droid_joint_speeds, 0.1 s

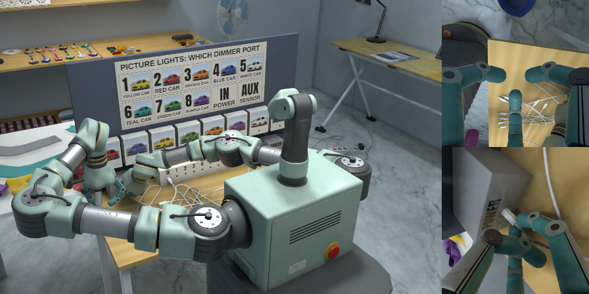R joints 89 -21 -116 42 -127 60 71, 683 189 37, 64 11 -76, -77 16 -62, 16, tips 0 28 101, 9 5 146, -8 4 147. L joints 104 61 -90 109 -123 123 41, 445 336 168, 0 0 -100, 82 57 0, 28, tips 0 22 133, 19 -11 133, -19 -11 132. Torso joints 283. Base. Camera -626 583 924, 76 -45 -47, -51 -86 0

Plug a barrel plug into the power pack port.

[0.02, 0.03, -0.02, 0.12, -0.05, 0.02, 0.11, 1.00, 0.000, 0.000, 0.000, 0.000, 0.000, 0.000, 0.000, 0.000, 0.000, 0.00, 0.00, 0.00, -0.01, 0.00, 0.00, 0.00, 0.80, 0.000, 0.000, 0.000, 0.000, 0.000, 0.000, 0.000, 0.000, 0.000, 0.000, 0.000, 0.000, 0.00]
